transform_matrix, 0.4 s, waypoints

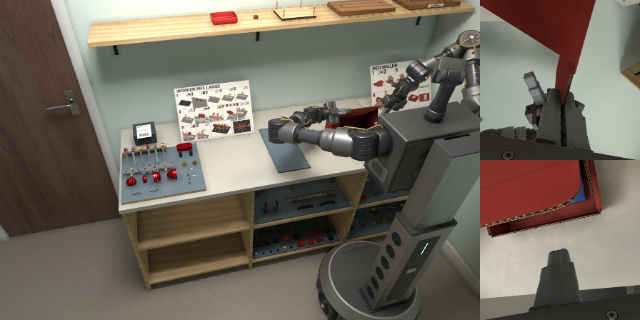R 451 -123 1019, 27 19 -95, -4 -98 -20, 0. L 531 33 1020, -5 -100 0, 71 -3 70, 2. Base. Camera -801 983 2037, 72 -20 -66, -27 -96 0
right matrix: 0.962 -0.040 0.269 0.451 -0.092 -0.978 0.186 -0.123 0.256 -0.204 -0.945 1.019; gripper: 0.000
left matrix: 0.700 0.712 -0.046 0.531 -0.030 -0.035 -0.999 0.033 -0.713 0.701 -0.003 1.020; gripper: 0.002
base: 0.000 0.000 0.000

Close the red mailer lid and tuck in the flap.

right matrix: 0.963 -0.039 0.267 0.450 -0.091 -0.978 0.187 -0.116 0.254 -0.205 -0.945 1.020
left matrix: 0.699 0.713 -0.046 0.531 -0.032 -0.033 -0.999 0.033 -0.714 0.700 0.000 1.020; gripper: 0.000
